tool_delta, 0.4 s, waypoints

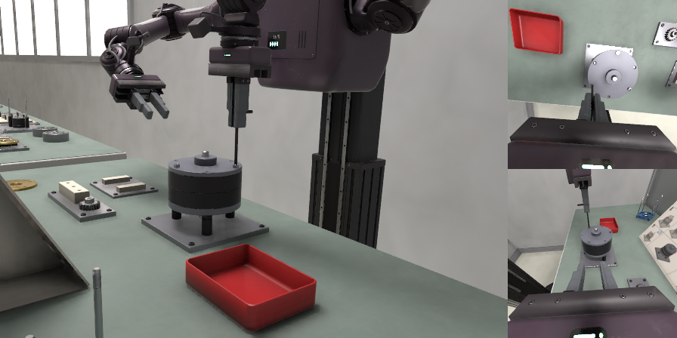R -205 101 960, 57 47 -67, -76 0 -65, 28. L -25 89 766, 0 100 0, -66 0 75, 5. Base. Camera 293, 1 22 98, 100 -4 0

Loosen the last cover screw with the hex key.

R500500500 L500500502500500500495 B500500500
